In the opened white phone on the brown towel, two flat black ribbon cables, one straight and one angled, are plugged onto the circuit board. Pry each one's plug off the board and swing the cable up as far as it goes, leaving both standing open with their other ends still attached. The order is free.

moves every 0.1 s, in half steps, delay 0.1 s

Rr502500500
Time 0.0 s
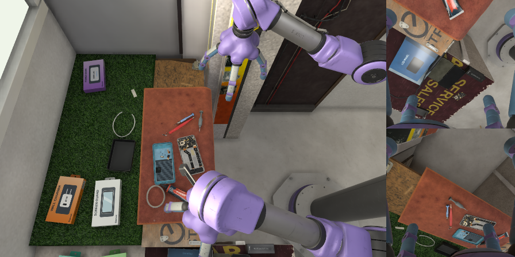C565 R539674389500600500483500401195t500390679i609500679m500609679r391500679 L514673267500600500517500599195t500610679i610500679m500390679r390500679

Rr508500502
Rr517500505
Rr518500505
Rr518500504
Rr518500503
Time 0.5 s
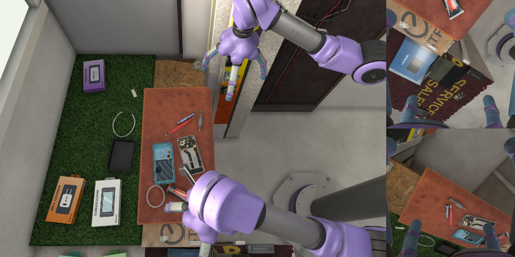C565 R539674389500600500483500401195t500390679i609500679m500609679r405500683 L514673267500600500517500599195t500610679i610500679m500390679r390500679

Rr518500502
Rr518500501
Rr518500500
Rr518500499
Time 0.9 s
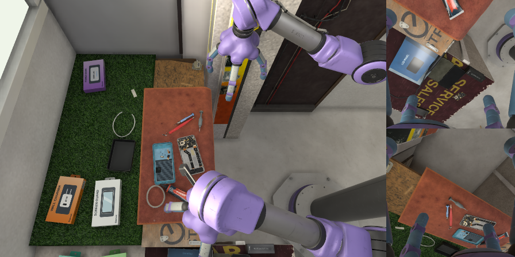C565 R539674389500600500483500401195t500390679i609500679m500609679r426500686 L514673267500600500517500599195t500610679i610500679m500390679r390500679

Rr518500498
Rr517500498
Rr517500497
Rr517500496
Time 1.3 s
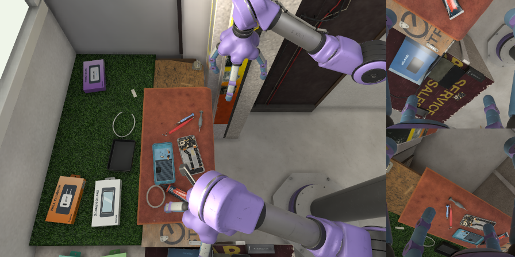C565 R539674389500600500483500401195t500390679i609500679m500609679r450500684 L514673267500600500517500599195t500610679i610500679m500390679r390500679

R497500499500496500500r516500496 L498502501500504500500t500495500i495500500m500505500r505500500
R490504493500484504500r512500497 L495506502502516504500
R482508488499472507500r507500498 L491510504502528505500t500496500i495500500m500505500r505500500
R478510485498468510500 L487514506501534508500t500497500i496500500m500504500r504500500
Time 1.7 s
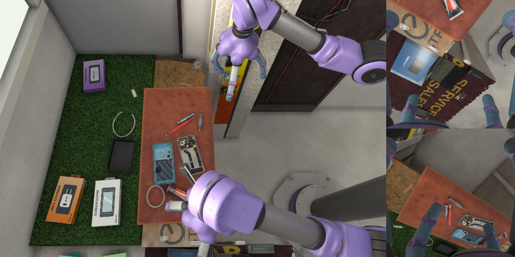C565 R537674388498600500490499400195t500390679i609500679m500609679r468500680 L513674267498600501525500597190t500605679i605500679m500395679r395500679

R475508487499468512500 L483516505500536511500t500497500i495500500m500505500r505500500
R474508490501466513500 L480516504499534513500t500497500i496500500m500504500r504500500
R471506489502466514500 L475516502500532515500t500497500i496500500m500504500r504500500
R467506490503466516500 L469516503499532518500t500497500i496500500m500504500r504500500
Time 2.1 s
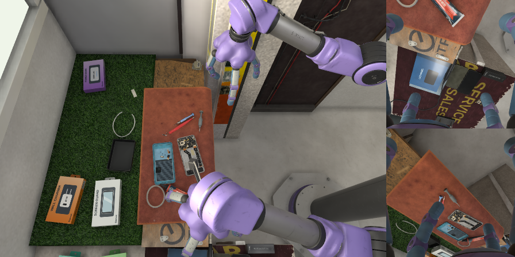C565 R532676385491600498515499401195t500390679i609500679m500609679r470500679 L509678268491600502548502588181t500601679i599500679m500401679r401500679

R466506491505468517500 L463516501497532523500t500497500i496500500m500504500r504500500
R461506495508468518500 L459516501496530526500t500497500i496500500m500504500r504500500
R457506497509470520500 L452514499495526528500t500497500i496500500m500504500r504500500
R455504502512472523500 L446508497493520534500t500496500i496500500m500504500r504500500
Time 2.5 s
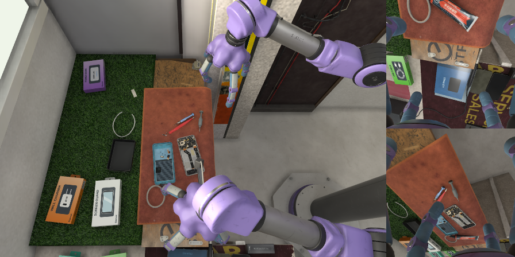C565 R525677384481598498536505407195t500390679i609500679m500609679r470500679 L502681269479598503564511576173t500598679i595500679m500405679r405500679

R452502506513474525500 L443504494492516536500t500496500i496500500m500504500r504500500
R448498512516476526500 L441498491492512536500t500497500i496500500m500504500r504500500
R446496517518478527500 L439492490493510538500t500497500i496500500m500504500r504500500
R445492520521482528500 L441486489492506541500t500497500i496500500m500504500r504500500
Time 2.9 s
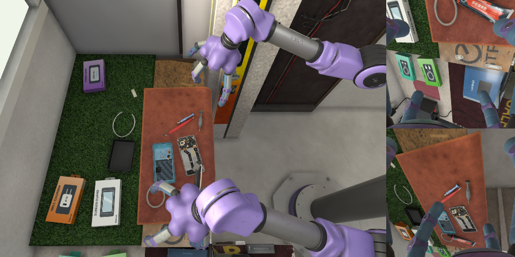C565 R514677385466594502551520417195t500390679i609500679m500609679r470500679 L489681268457590502568531566163t500593679i590500679m500410679r410500679

R446488521522486530500 L442480488493504543500t500496500i496500500m500504500r504500500
R446484526523490532500 L445474489494502542500t500496500i495500500m500505500r505500500
R445480529524492531500 L451472489495500539500t500496500i495500500m500505500r505500500
R446474530525492533500 L457466491497500538500t500497500i495500500m500505500r505500500
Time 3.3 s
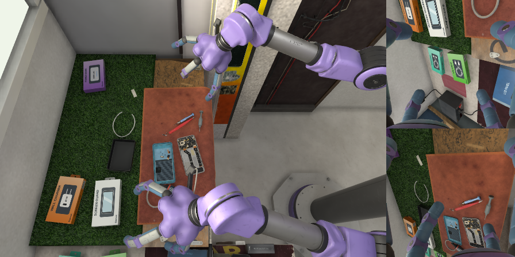C565 R502675390448585511554543428195t500390679i609500679m500609679r470500679 L476677265434575499559552562154t500588679i586500679m500414679r414500679

R447468530525494533500 L457462493498500540500t500497500i495500500m500505500r505500500
R452462530525496533500 L462456493499498542500t500496500i495500500m500505500r505500500
R453458527525498533500 L466452491499496542500t500496500i495500500m500505500r505500500
R459458527525500533500 L471446489499496542500t500496500i495500500m500505500r505500500
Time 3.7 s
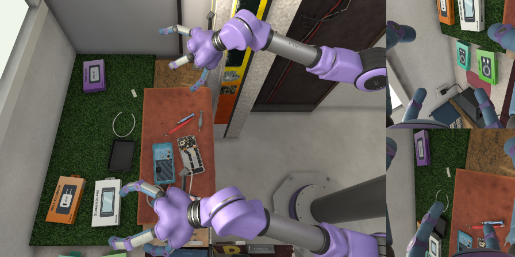C565 R489667397429566523544568441195t500390679i609500679m500609679r470500679 L466667264415552497540569561143t500583679i579500679m500421679r421500679

R466456528525500533500 L477444488499496542500t500496500i495500500m500505500r505500500
R472452530523502532500 L484444489501496541500t500496500i495500500m500505500r505500500
R476448530523506532500 L489442494502498540500t500496500i495500500m500505500r505500500
R480444529523506532500 L496442500502500539500t500496500i495500500m500505500r505500500
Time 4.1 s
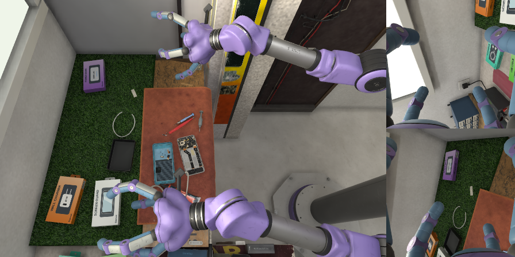C565 R482658402418548531530583453195t500390679i609500679m500609679r470500679 L461656262404529495520576562133t500579679i574500679m500426679r426500679

R484444522523506532500 L501442506502504539500t500496500i495500500m500505500r505500500
R485440515521502532500 L504444520502510539500t500495500i495500500m500505500r505500500
R486440502521498532500 L510446528501514537500t500495500i495500500m500505500r505500500
R487440490523494532500 L516456541501520532500t500495500i495500500m500505500r505500500
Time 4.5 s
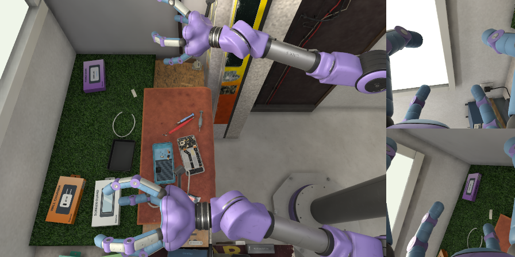C565 R478645407411523539509593466195t500390679i609500679m500609679r470500679 L460643263400503498501578563122t500574679i568500679m500432679r432500679

R488444477522488530500 L523464551499526529500t500495500i495500500m500505500r505500500
R487450460521482528500 L527476562497530523500t500495500i495500500m500505500r505500500
R487458451519478524500 L531486565496532517500t500495500i495500500m500505500r505500500
R490474448516476517500 L529498561497532512500t500495500i495500500m500505500r505500500
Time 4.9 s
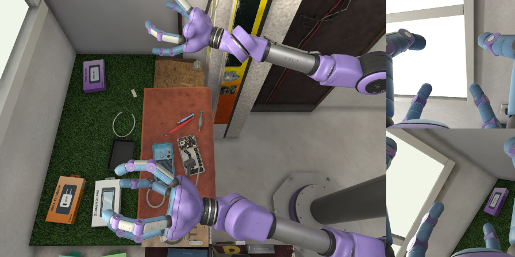C565 R474631401405496532489598482195t500390679i609500679m500609679r470500679 L465634276403482517497578563109t500567679i562500679m500438679r438500679

R494484450514478511500 L528506553496530506500t500495500i495500500m500505500r505500500
R495490450511478510500 L526514550495528502500t500495500i495500500m500505500r505500500
R497494449512476508500 L527520547493526499500t500495500i495500500m500505500r505500500
R497500449511476504500 L526524543494524496500t500495500i495500500m500505500r505500500
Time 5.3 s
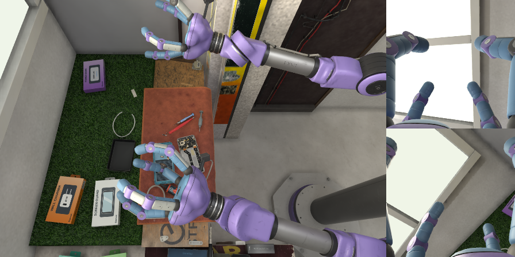C565 R473627391403486518484598489195t500390679i609500679m500609679r470500679 L471635287409478534504579561099t500561679i557500679m500443679r443500679

R498506446510476502500 L526528543493524494500t500494500i495500500m500505500r505500500
R500512436511472500500 L532538549492526491500t500494500i495500500m500505500r505500500
R503520427513468499500 L539554555488530488500t500494500i495500500m500505500r505500500
R507528422514466496500 L543566553486532482500t500494500i495500500m500505500r505500500
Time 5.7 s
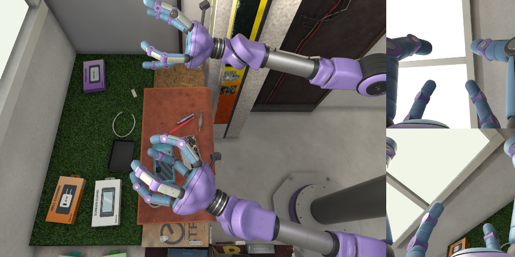C565 R472628379401483500483598493195t500390679i609500679m500609679r470500679 L477642297415484550517582555086t500554679i551500679m500449679r449500679

R511536421515464494500 L543574544486530478500t500494500i495500500m500505500r505500500
R516546421515464489500 L544580535484526474500t500494500i495500500m500505500r505500500
R519552424513464485500 L543586529482522473500t500494500i495500500m500505500r505500500
R524558430512466484500 L542588521481520471500t500494500i495500500m500505500r505500500
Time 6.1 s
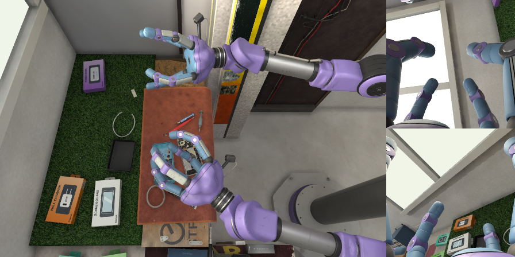C565 R475635361404489475488599500195t500390679i609500679m500609679r470500679 L486657308426501567539582542072t500547679i545500679m500455679r455500679

R527558438512468484500 L543588514482516469500t500494500i495500500m500505500r505500500
R530562443512468482500 L541588504479512468500t500494500i495500500m500505500r505500500
R533566446513470479500 L540590498479510468500t500494500i495500500m500505500r505500500
R537568451515470478500 L539586489479506468500t500494500i495500500m500505500r505500500
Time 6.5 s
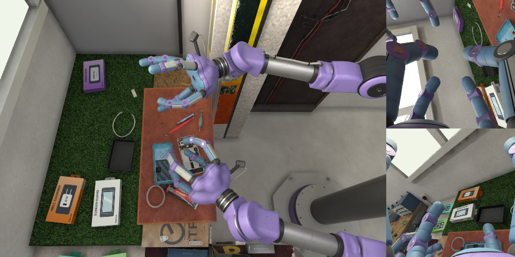C565 R480648347411503454499600508195t500390679i609500679m500609679r470500679 L496676311437525573559576526059t500539679i539500679m500461679r461500679

R541570454514472477500 L538582483479504468500t500495500i495500500m500505500r505500500
R544572461514472477500 L536578478478502470500t500494500i495500500m500505500r505500500
R548574466515474474500 L533578475479498472500t500494500i494500500m500506500r506500500
R553574470515474474500 L513566490485498480500t500494500i494500500m500506500r506500500
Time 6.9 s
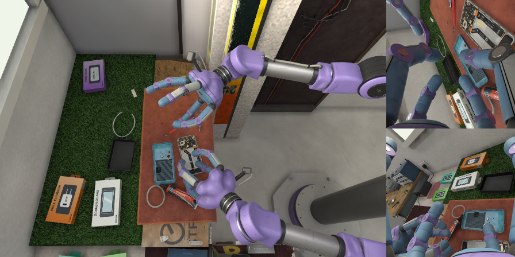C565 R489664337424522439513597518195t500390679i609500679m500609679r470500679 L504694308447548570576564513046t500532679i534500679m500466679r466500679

R555572476515476474500 L491550510t500494500i494500500m500506500r506500500
R541556484511482480500 L485534522t500494500i494500500m500506500r506500500
R525534491507490486500 L495524524t500494500i494500500m500506500r506500500
R510528493504494494500 L500510515t500494500i494500500m500506500r506500500
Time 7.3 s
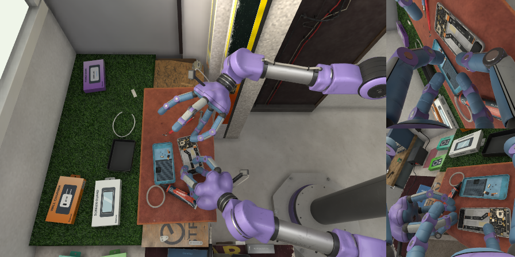C565 R500679331439539431525592530195t500390679i609500679m500609679r470500679 L505706308451557566581558510031t500524679i527500679m500473679r473500679

R500532491 L501504506t500494499i494500499m500506499r506500499
R499528494 Lt500494499i494500499m500506499r506500499
R498518496 L500500500t500495500i494500500m500506500r506500500
Lt500496500i495500500m500505500r505500500
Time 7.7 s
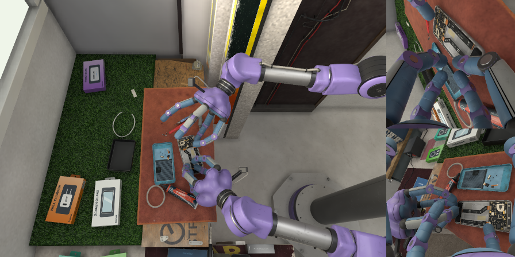C565 R502685330442542430526591533195t500390679i609500679m500609679r470500679 L505708310451557566581558510015t500516679i519500679m500481679r481500679

Lt500495500i495500500m500505500r505500500
Lt500495500i494500500m500506500r506500500
Lt500495500i495500500m500505500r506500500
Lt500495500i494500500m500506500r506500500
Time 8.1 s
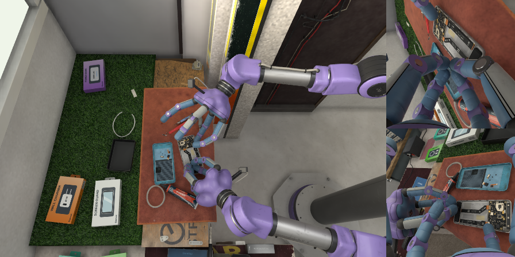C565 R501686330442542430526591533195t500390679i609500679m500609679r470500679 L505708310451557566581558510005t500511679i514500679m500486679r486500679

R502504499 L502502499i493500499m500507499r508500499
R505510498 L505510498t500492496i488500494m500511494r512500494
R505514498 L507514497t500481488i473500482m500526483r527501482
R504514498 L504516498t500475483i464500474m500535475r536501474
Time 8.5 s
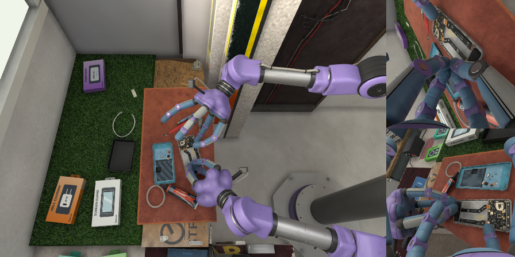C565 R502687330442542430526591533195t500390679i609500679m500609679r470500679 L506709310451557566581558510000t500509680i512499681m500489680r489499681

R500512500 L500514500t500469477i456501464m500543465r544501464
R500510500 L501514502
R499508498 L500512500t500470478
R499506498 L500512500m500541466
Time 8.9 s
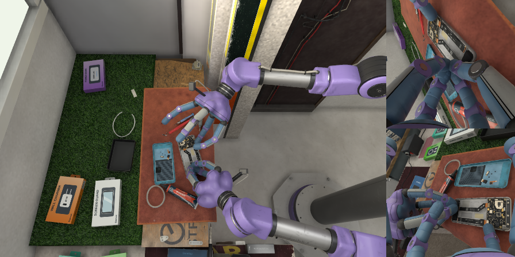C565 R502689329442542430526591533195t500390679i609500679m500609679r470500679 L506712310451557566581558510000t500507679i510499680m500491679r490499680

R497504497 L500510500
R497502497
R496502495
R496502495 L500508500
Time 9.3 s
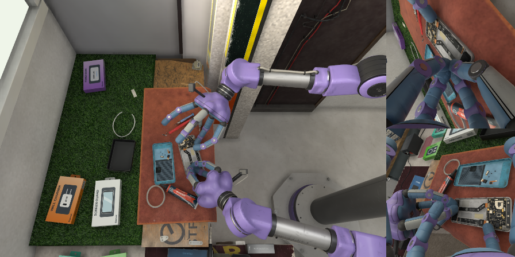C565 R502690329442542430527591533195t500390679i609500679m500608679r470500679 L506713310451557566581558510000t500507679i510499680m500491679r490499680

R496500495
R498498496
R498496496
R499494498
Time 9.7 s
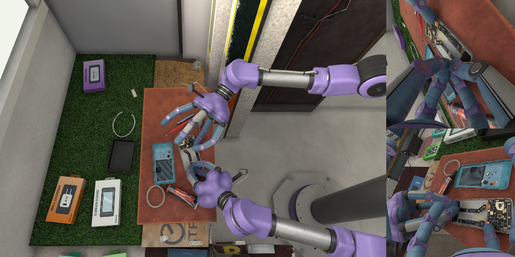C565 R501690328442542430527591533195t500390679i609500679m500610679r470500679 L506713310451557566581558510000t500507679i510499680m500491679r490499680

R499492498
R500490500
R501484502496500502500
R506478504492500506500
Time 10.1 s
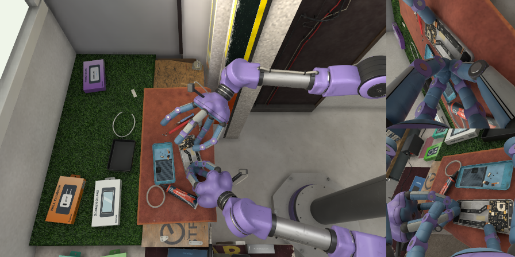C565 R501688328442542430527591533195t500390679i609500679m501611678r470500679 L506713310451557566581558510000t500507679i510499680m500491679r490499680

R512474508487500510500
R517468508482500514500
R519468509479500516500
R523468507476500519500
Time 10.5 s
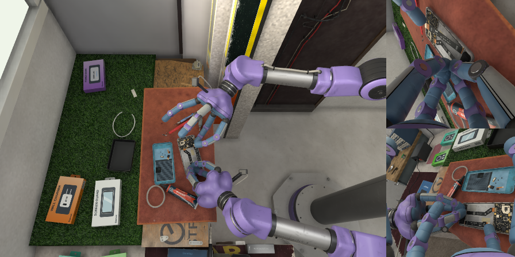C565 R504681329439531427519595524195t500390679i609500679m501611678r470500679 L506713310451557566581558510000t500507679i510499680m500491679r490499680

R524472505474500520500
R525476502474498520500
R523478498474498520500
R524482496472500521500
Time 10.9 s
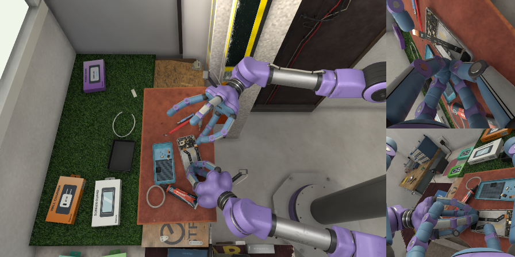C565 R509674330437510423506599508195t500390679i609500679m501610679r470500679 L506713310451557566580558510000t500507679i510499680m500491679r490499680

R525488491476500519500
R522492486480500515500
R516492478487500510500
R511492471
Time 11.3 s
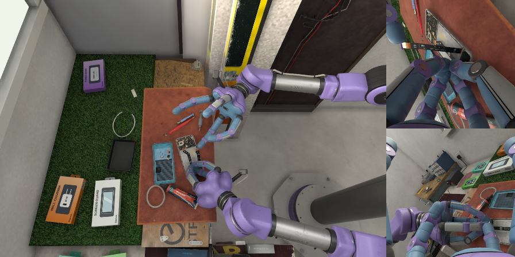C565 R513671329436493423496600495195t500390679i609500679m500608679r470500679 L506713310450557566580559510000t500507679i510499680m500491679r490499680

R506492473
hold
hold
hold
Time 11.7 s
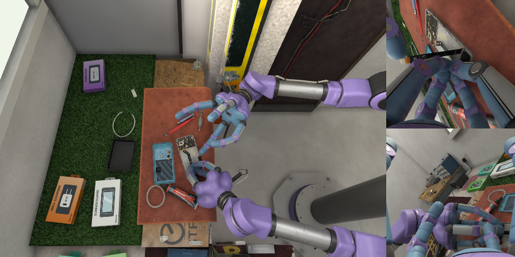C565 R515669324436490424493600493195t500390679i609500679m500610679r470500679 L506713310450557566580558510000t500507679i510499680m500491679r490499680

hold
R487510499509500492500
R471520499521502482500
R459530501525504478500
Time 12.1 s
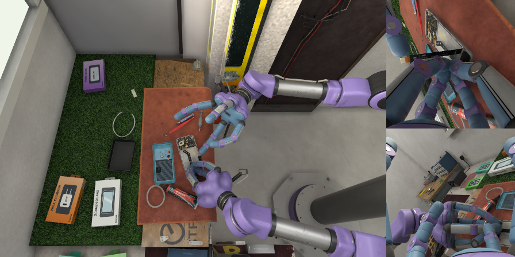C565 R513671324436496423497600497195t500390679i609500679m500610679r470500679 L506713310450557566580558510000t500507679i510499680m500491679r490499680

R454540500527506477500
R452544495527506477500
R456542489526506475500
R463540486524504476500
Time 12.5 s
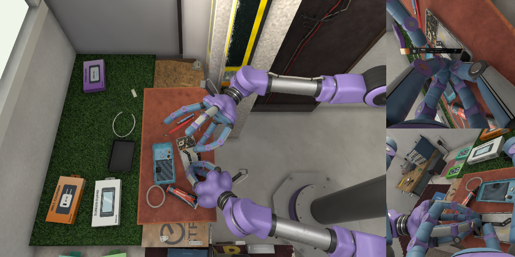C565 R504680324435520427513598515195t500390679i609500679m500610679r470500679 L506713310450557566580558510000t500507679i510499680m500491679r490499680

R470536487523504479500
R478530485520504485500
R485522487513504490500
R492516492
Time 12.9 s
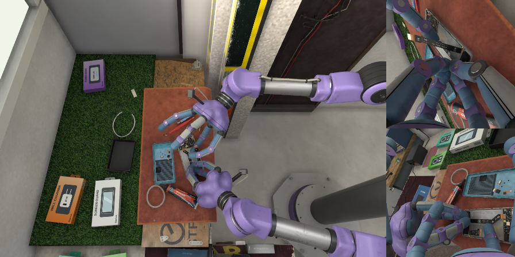C565 R498688321437539433527592528195t500390679i609500679m500610679r470500679 L506713310450557566580558510000t500507679i510499680m500491679r490499680

R497510497
R497506499502500499500
R497504499
hold
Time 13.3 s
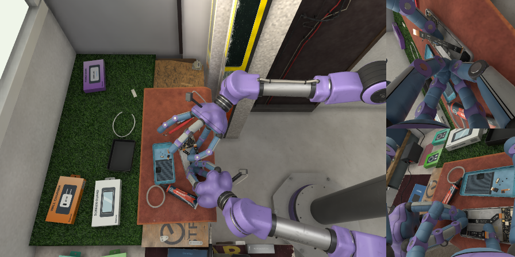C565 R497690320437541433528591530195t500390679i609500679m500610679r470500679 L506713310450557566580558510000t500507679i510499680m500491679r490499680

R500502500
hold
hold
R497502499
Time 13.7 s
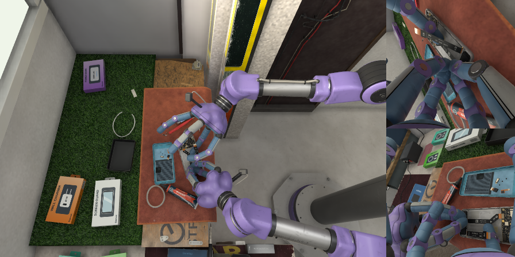C565 R497690320437541433528591530195t500390679i609500679m500610679r470500679 L506713310450557566580558510000t500507679i510499680m500491679r490499680

R495502498
R492500497
R494500496
R495496498
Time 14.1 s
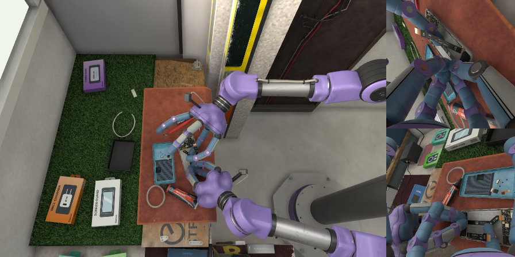C565 R496690320437541433528591530195t500390679i609500679m500610679r470500679 L506713310450557566580558510000t500507679i510499680m500491679r490499680

R497494499
R500494500
R500492500
R500490500
